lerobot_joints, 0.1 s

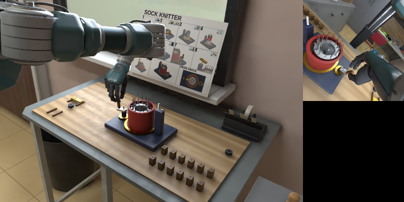R joints 78 20 -100 64 -68 98 43, 509 -75 118, 1 2 -100, -100 1 -1, 18, tips 15 30 124, 24 63 126, 7 63 126, -10 40 63, -22 40 57. Torso joints 815. Base. Camera -298 -619 636, 79 39 -48, 46 -89 4
{"j1.pos": 78.3, "j2.pos": 20.2, "j3.pos": -100.5, "j4.pos": 63.5, "j5.pos": -67.7, "j6.pos": 97.9, "j7.pos": 42.8, "grip.pos": 19, "thumb_x.pos": 15.3, "thumb_y.pos": 30.4, "thumb_z.pos": 124.4, "index_x.pos": 23.8, "index_y.pos": 62.9, "index_z.pos": 125.8, "middle_x.pos": 6.5, "middle_y.pos": 63.4, "middle_z.pos": 125.6, "ring_x.pos": -10.0, "ring_y.pos": 39.7, "ring_z.pos": 63.1, "little_x.pos": -22.1, "little_y.pos": 40.0, "little_z.pos": 57.4, "t1.pos": 814.8, "forward.pos": 0.0, "left.pos": 0.0, "turn_left.pos": 0.0}

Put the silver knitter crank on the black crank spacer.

{"j1.pos": 81.6, "j2.pos": 18.8, "j3.pos": -100.1, "j4.pos": 65.4, "j5.pos": -67.6, "j6.pos": 102.4, "j7.pos": 40.9, "grip.pos": 18, "thumb_x.pos": 15.2, "thumb_y.pos": 30.5, "thumb_z.pos": 124.4, "index_x.pos": 23.7, "index_y.pos": 62.7, "index_z.pos": 125.9, "middle_x.pos": 6.5, "middle_y.pos": 64.1, "middle_z.pos": 125.6, "ring_x.pos": -10.0, "ring_y.pos": 39.7, "ring_z.pos": 65.0, "little_x.pos": -21.7, "little_y.pos": 39.3, "little_z.pos": 58.8, "t1.pos": 814.7, "forward.pos": 0.0, "left.pos": -0.1, "turn_left.pos": 0.0}
